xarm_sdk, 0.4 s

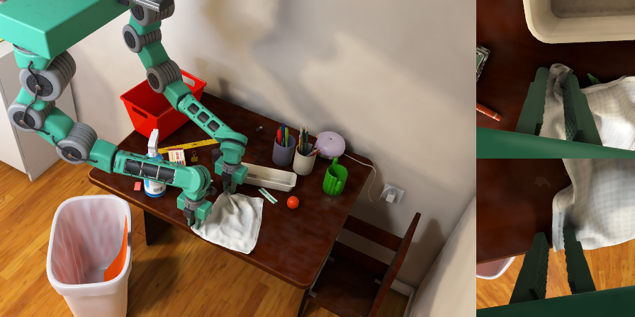R 388 -90 750, 1 0 -100, 100 0 1, 19. L 411 112 756, 0 0 -100, 100 0 0, 20. Base. Camera 963 -1022 2184, -30 64 -70, 87 49 7
right.set_servo_cartesian([387.5, -90.1, 750.4, 179.7, 0.0, 90.1])
right.set_gripper_position(159)
left.set_servo_cartesian([411.1, 112.3, 756.3, -180.0, 0.1, 90.2])
left.set_gripper_position(162)
base.move(0.0, 0.0, 0.0)

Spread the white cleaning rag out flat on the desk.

right.set_servo_cartesian([387.4, -90.2, 761.4, 179.7, 0.1, 90.1])
left.set_servo_cartesian([411.1, 112.2, 767.3, -180.0, 0.1, 90.2])
left.set_gripper_position(163)
base.move(-0.1, -0.1, 0.0)
